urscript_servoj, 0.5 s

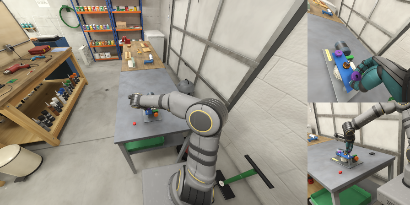R joints 26 22 61 108 113 -64 -52, 503 116 114, 23 15 -96, 54 -84 0, 23, tips 13 21 104, 19 57 105, 5 57 105. Torso joints 530. Base. Camera 21 147 627, 72 -11 -69, -15 -99 0
servoj([0.4493, 0.3847, 1.0658, 1.8919, 1.9769, -1.1128, -0.9054])
rq_move(182)
set_thumb([0.013, 0.021, 0.104])
set_index([0.019, 0.057, 0.105])
set_middle([0.005, 0.057, 0.105])
set_torso([0.530])
set_base([0.000, 0.000, 0.0000])

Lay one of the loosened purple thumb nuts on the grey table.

servoj([0.4657, 0.3475, 1.0925, 1.8750, 2.0272, -1.1343, -0.9429])
rq_move(231)
set_thumb([0.013, 0.030, 0.102])
set_index([0.019, 0.054, 0.104])
set_middle([0.005, 0.053, 0.104])
set_base([0.000, 0.000, -0.0001])
